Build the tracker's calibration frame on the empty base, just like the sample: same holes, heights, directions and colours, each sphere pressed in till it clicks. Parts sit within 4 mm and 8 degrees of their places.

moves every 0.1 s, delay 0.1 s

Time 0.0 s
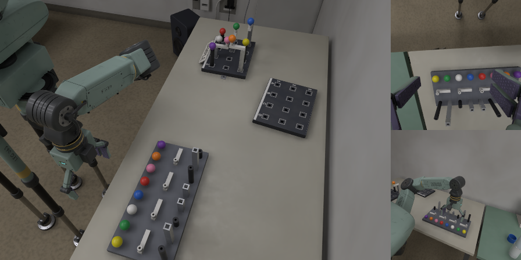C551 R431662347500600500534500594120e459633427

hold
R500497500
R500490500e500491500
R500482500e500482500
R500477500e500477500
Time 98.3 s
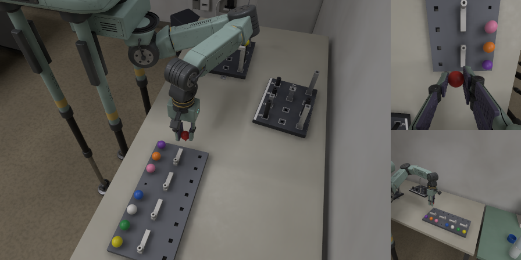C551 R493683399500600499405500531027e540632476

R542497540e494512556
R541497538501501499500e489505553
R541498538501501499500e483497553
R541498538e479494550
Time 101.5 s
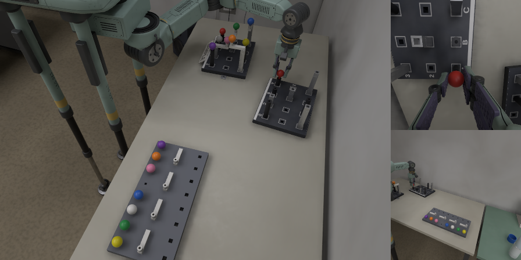C551 R585693483500600500408500539027e515641540

hold
R500502500
R500505500
R500507500
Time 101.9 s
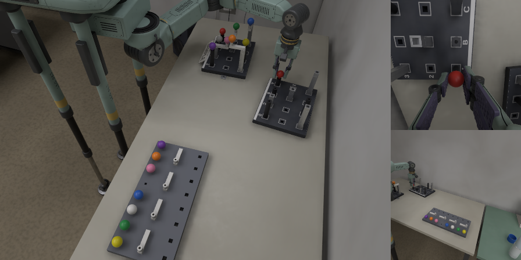C551 R585693483500600500408500539027e515642540

R500507500
hold
hold
R500503500
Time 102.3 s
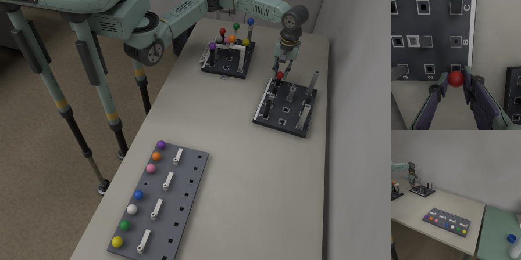C551 R585695483500600500408500539027e515642540

R500501500500500500517
hold
hold
R500499500
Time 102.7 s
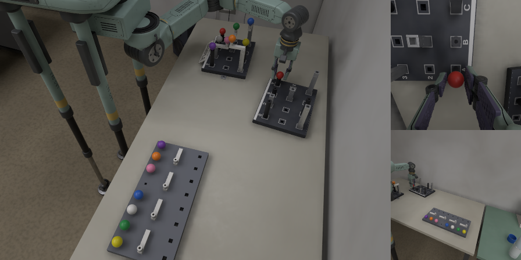C551 R585695483500600500408500539038e515642541

hold
hold
R500498500
R499490499
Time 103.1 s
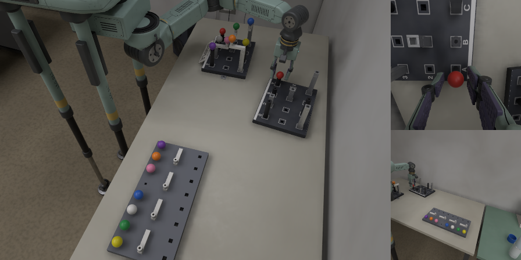C551 R585695483500600500408500539044e515642541

R498482497
R491475490
R482473481
R473477471500499500500
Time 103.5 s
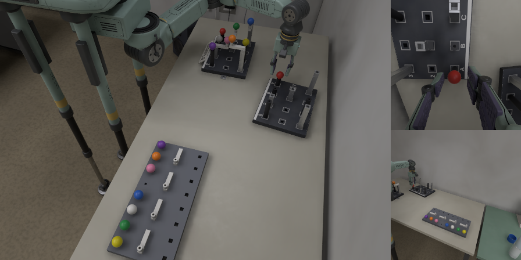C551 R583688482500600500408500539044e515639540

R467484464
R464491461500499501500
R463495460
R461499458499499501500
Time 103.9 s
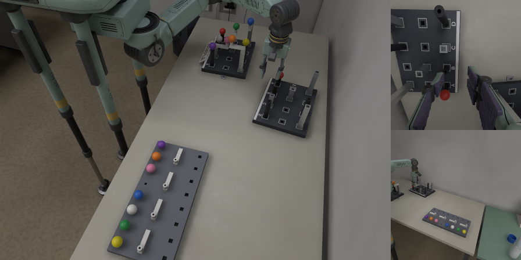C551 R568680465501600500407500538044e515633538

R462501459
R462502459500499501500
R463503460
R463504460499499500500
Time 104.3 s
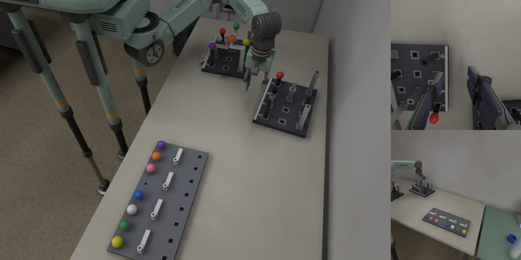C551 R553680450501600501407500536044e518629533

R463504459499499500500
R463503460499499501500
R462503459e520499468
R463503459499499501500e523507464
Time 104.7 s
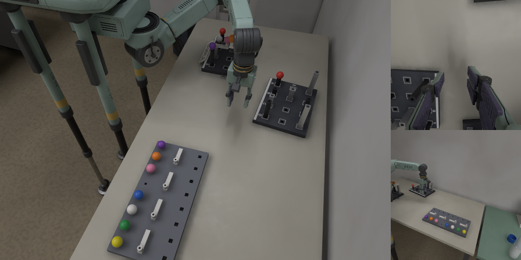C551 R535682431501600501406500535044e524625522

R462503459e521503460
R463503460500499500500e517496457
R463503460e519505453
R462504459499499500500e517507449
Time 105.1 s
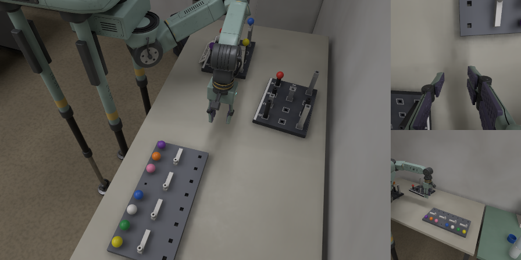C551 R518683413501600501406500534044e533625505

R463504459499499501500
R462503459
R464503461500499500500e506507445
R463504460e503511442
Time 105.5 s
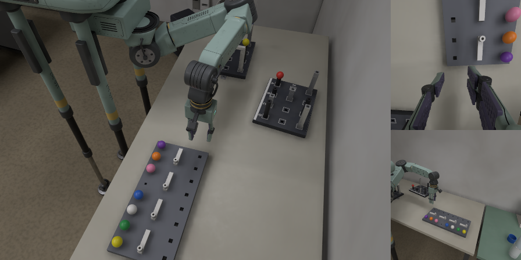C551 R502685396500600501405500533044e537625482

R463505459499499500500e496504444
R462504459499499500500
R462504460
R464505461499499500500
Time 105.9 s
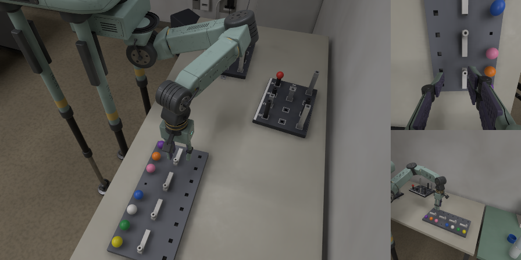C551 R485687379501600501405500531044e536627456

R463506459
R463506460499499501500
R464507461
R464508461499499500500
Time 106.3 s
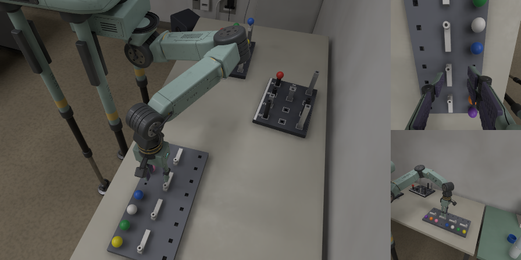C551 R469689361500600501404500530044e527626434

R464509461
R470511467499499500500
R476513473
R487516484
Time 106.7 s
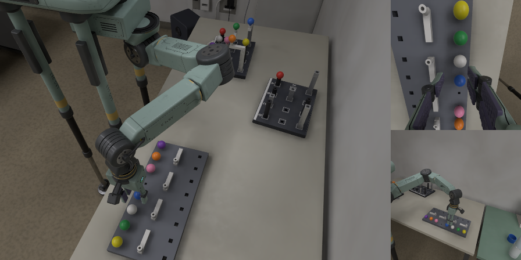C551 R455693348500600501404500528044e514629416

R494518492
R499512498
hold
R501500500
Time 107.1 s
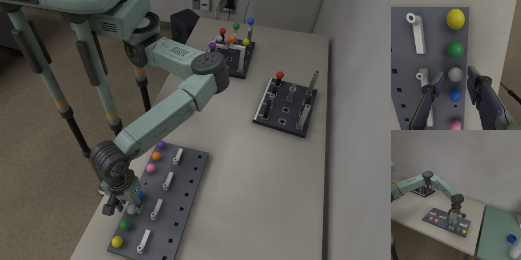C551 R451699343500600500404500528044e510632411

hold
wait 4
R501500501
hold
R500500500
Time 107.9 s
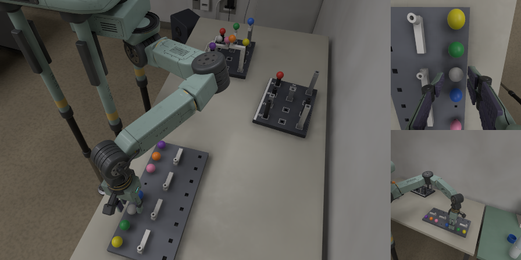C551 R452699343500600500404500528044e511632412

hold
R500503500
R500509500
R500513500
R499511500
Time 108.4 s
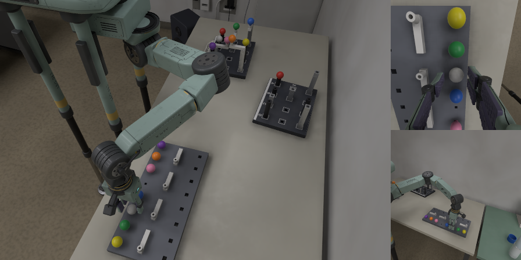C551 R452701343500600500404500528044e511633411

R499507500
hold
hold
R500500500500500500460
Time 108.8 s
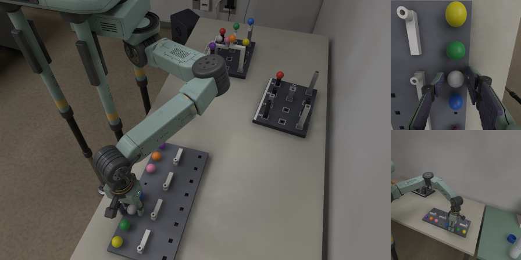C551 R452704343500600500404500528044e511635411

R500500500500500500460
R500500500500500500460
R500500500500500500460
hold
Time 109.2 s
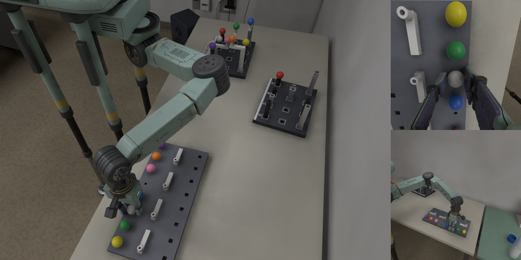C551 R452704343500600500404500528033e511635411

hold
hold
hold
R500498500
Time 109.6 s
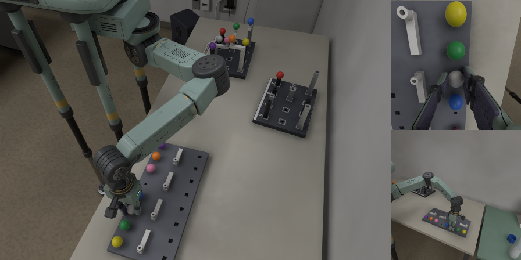C551 R452705343500600500404500528027e511635411

R501490500
R502480501
R506471506
R513468514
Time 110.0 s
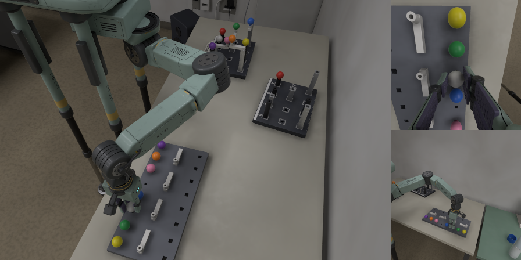C551 R452699344500600500404500528027e511633412

R523470523
R532476531501501500500
R536483536
R538488538501501500500e531506541
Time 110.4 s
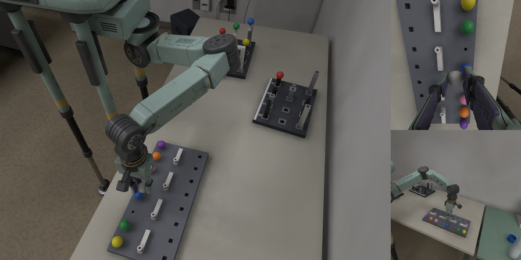C551 R463687354500600499404500529027e519626423

R538492539501501500500e532518541
R539495539501501500500
R539497539
R538498539501501500500
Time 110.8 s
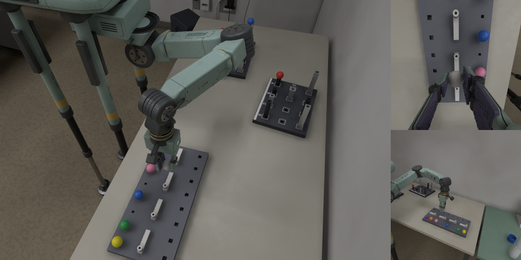C551 R480683371500600499405500530027e532629442

R539498539
R540498539501501500500e510501553
R539498539e506500554
R538497539501501500500
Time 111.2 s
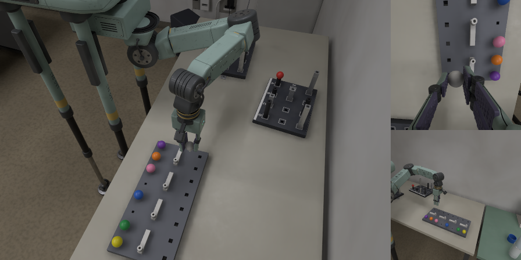C551 R495682386500600499405500532027e539630465

R539497539501502500500
R540498539
R540498540
R539498540501501500500
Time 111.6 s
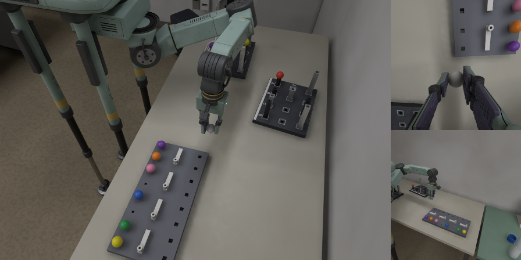C551 R514681405500600500406500534027e539634488

R538498539e488502546
R538498538500501499500e482491544
R539498539500501499500e479488542
R539498538
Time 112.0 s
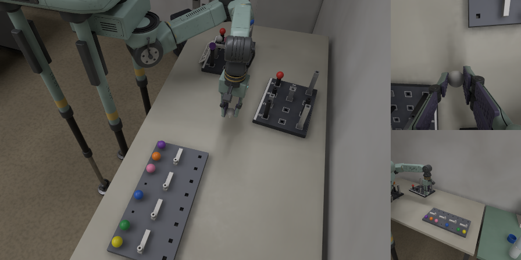C551 R531680422500600499406500535027e534635509

R539498538501501500500
R539499539e483500529
R539499540501501499500e480492527
R539499540500501499500e483496522
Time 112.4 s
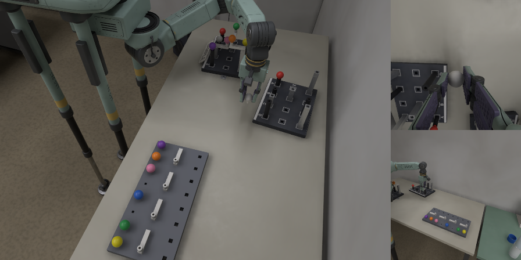C551 R548679438499600500407500536027e527635523

R539500539
R538502538500501500500
R538503538
R537504537501501499500
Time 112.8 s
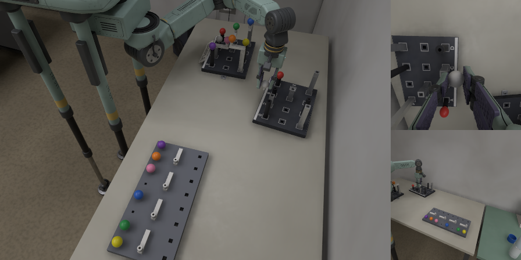C551 R565680455499600499407500538027e521635532

R532507531501501499500e493494506
R526510525e494490503
R515513515
R507516507
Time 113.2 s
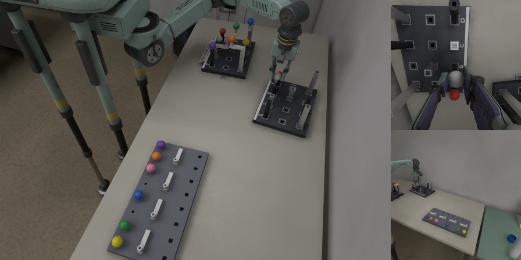C551 R577682467499600500408499539027e519635534

R502511501
R500504499
hold
hold
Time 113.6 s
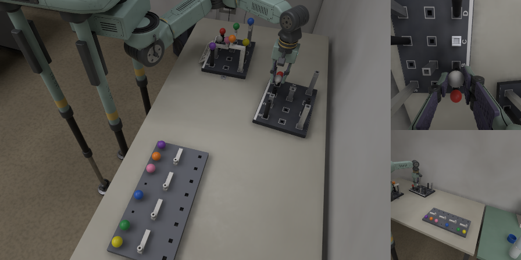C551 R579687469500600500408500539027e518637535

R499506499
R499512499
R500512500
R500509501
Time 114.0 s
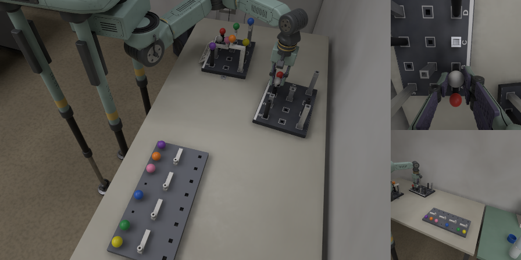C551 R578690468500600500408500539027e519638536

R500507500
R500507500
R500505500
hold
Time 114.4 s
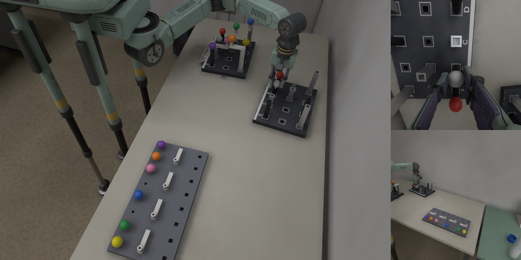C551 R578693469500600500408500539027e519640536

hold
R500503500
R500506500
R500507500
R500506500
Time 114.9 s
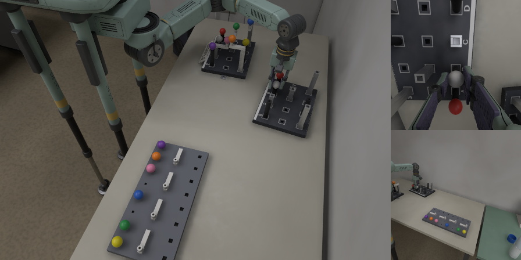C551 R578695469500600500408500539027e519640536

hold
hold
R500502500
R500501500500500500517
R500500500
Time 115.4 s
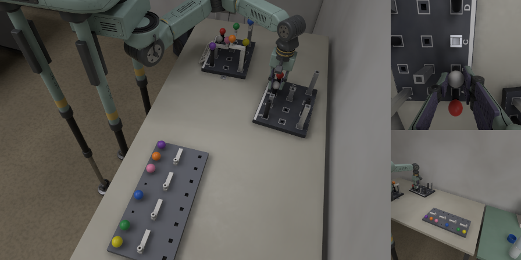C551 R578695469500600500408500539027e519641536

hold
hold
hold
hold
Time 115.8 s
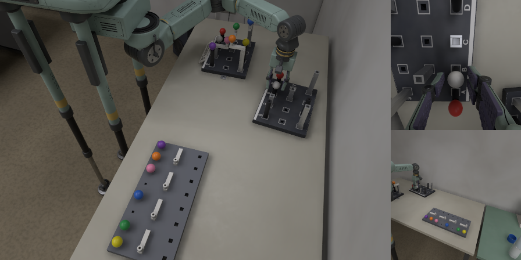C551 R578695469500600500408500539044e519641536

R500499500
R499491499
R497481498
R490475492
R481474485500500500484
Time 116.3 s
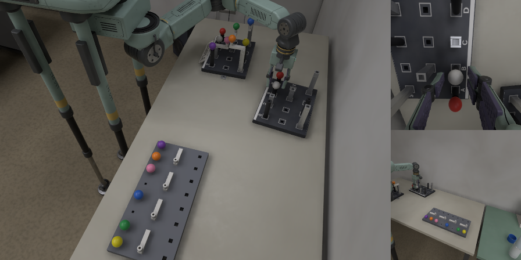C551 R578691468500600500408500539044e518639536

R471479476500499500500
R463486470
R459493467500499501500
R457497466500498501500
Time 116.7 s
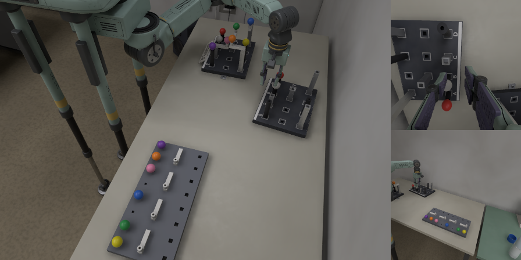C551 R566682459501600500407501538030e518633535

R459501467
R458503466499499501500
R458505466499498501500
R458505467
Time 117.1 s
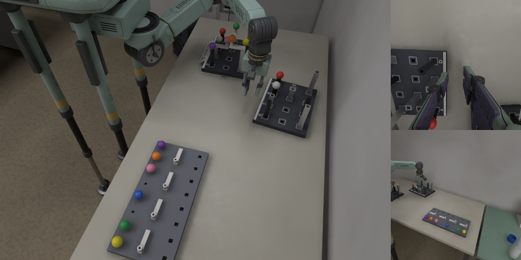C551 R548682444501600500407500536028e520629530

R458506466500499500500
R459506467500498501500
R459506467499498501500e521507470
R457506465e523509466
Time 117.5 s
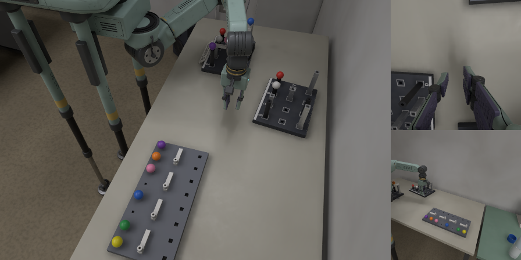C551 R530684431501600501406500533028e525624520

R458507465499499501500e519502461
R459507467500498500500e520507456
R458508467e519508452
R459509467499499501500
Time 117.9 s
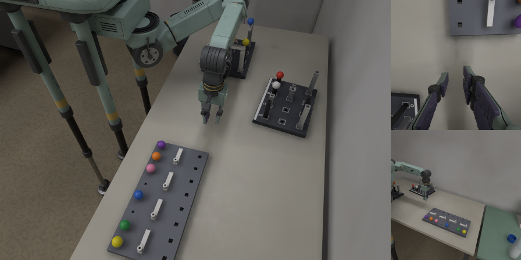C551 R511687416501600501405500531028e534627503

R459510467499498501500
R460512468e507502445
R467514473500499500500e508515450
R474517478e505514460
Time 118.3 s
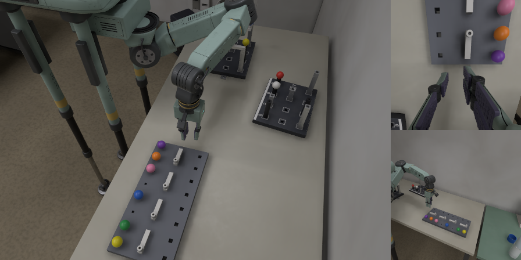C551 R493692402501600500404500529028e538627480

R484519487e502510476
R493518495
R499511499
R500504500
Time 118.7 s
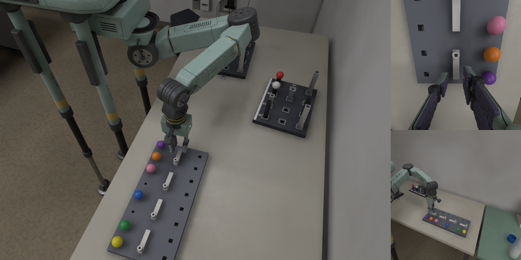C551 R485699396501600501404500528028e539631468

hold
hold
R501506500
R501512500
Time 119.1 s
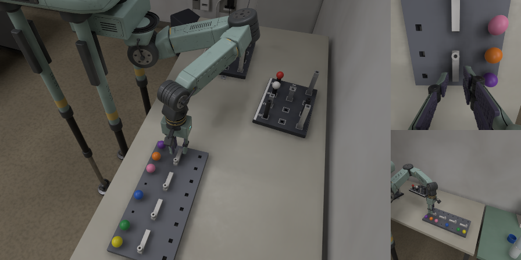C551 R485700396500600500404500528028e539632468

R500513500
R500509500500499500472
R500504500
hold
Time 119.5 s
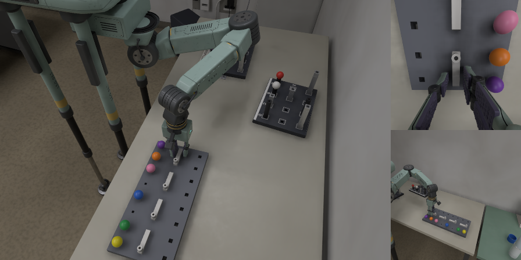C551 R485705396500600500404500528028e540634467

hold
hold
hold
hold
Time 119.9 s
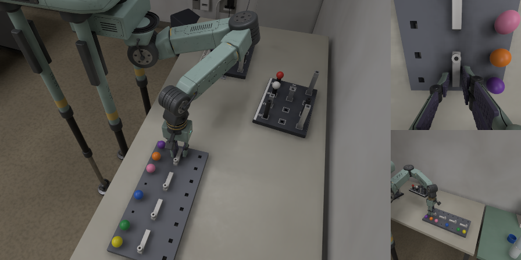C551 R485705396500600500404500528021e540634467

hold
hold
hold
R500499500
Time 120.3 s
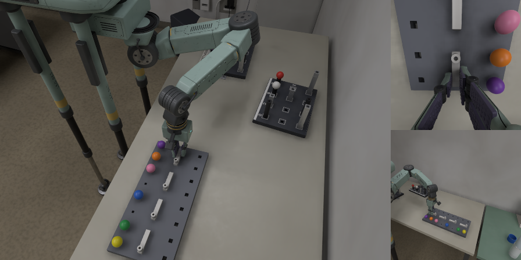C551 R485705396500600500404500528013e540634467

R500491501
R502481502500499500500
R510477507500492500500
R520477513499484500500
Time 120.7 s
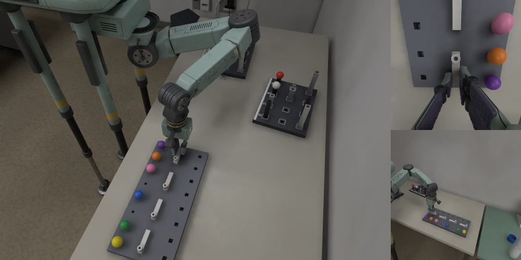C551 R486701396500600501404500527013e539632468

R529480519500477500500
R534483521500473500500
R536486523500471500500
R537487524500470500500
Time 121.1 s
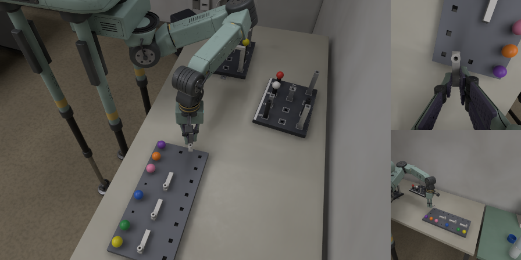C551 R497692403500600500400500496013e538627484

R538488524501470500500e490497538
R537488523501470500500e495511534
R537489523500470500500e494511532
R538490524500470500500e489501530
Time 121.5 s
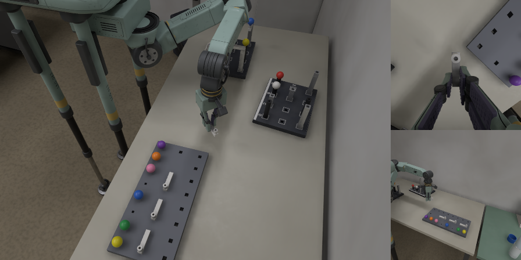C551 R511688412500600500410500457013e535628502

R537490524501471500500e486494527
R537490524501470499500e485491524
R537490524501470499500e486492521
R538491524500470500500e486492519
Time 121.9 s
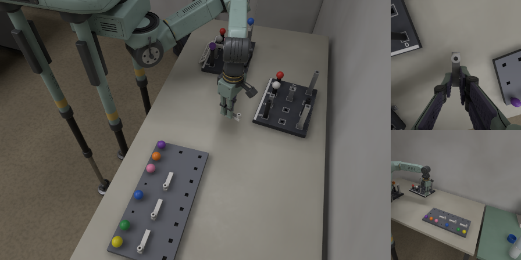C551 R530682424500600500442500419013e529627514

R537491524500471500500e487492516
R537491524500470499500e488492513
R537492524501470499500e491495510
R537492524501470500500e498507508
